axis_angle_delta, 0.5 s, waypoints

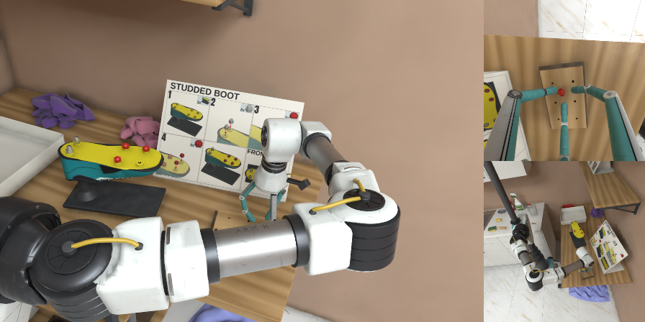R 553 -353 56, 8 5 -100, -88 47 -5, 33, tips 0 -23 200, 20 12 200, -20 12 199. Camera -238 -472 840, 78 19 -60, 29 -95 8

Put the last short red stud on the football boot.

position: 0.2 0.2 -2.1; rotation: 0.06 0.18 0.98 0.5; gripper: 3.4; thumb: 0.0 0.0 0.0; index: 0.0 0.0 0.1; middle: 0.0 0.0 0.0
